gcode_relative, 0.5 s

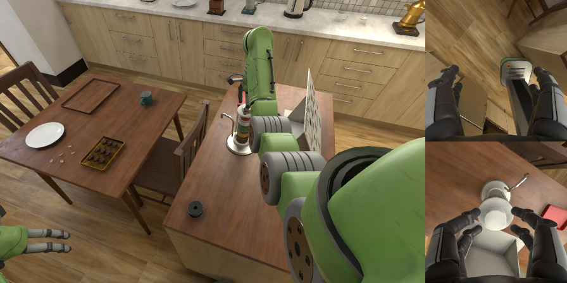R 611 -467 242, 0 0 -100, 95 -32 0, 53, tips 18 -34 146, 18 35 146, -18 35 146, -18 -36 146. L 416 307 201, 0 0 -100, 0 -100 0, 126, tips 18 74 147, 18 -74 147, -18 -74 147, -18 74 147. Base. Head -28 50. Camera 102 -37 794, 57 -30 -77, -47 -88 0

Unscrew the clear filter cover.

T1 G91 G1 X-0.6 Y-0.1 Z-1.1 A0.1 B0.3 C-35.4 S53.1
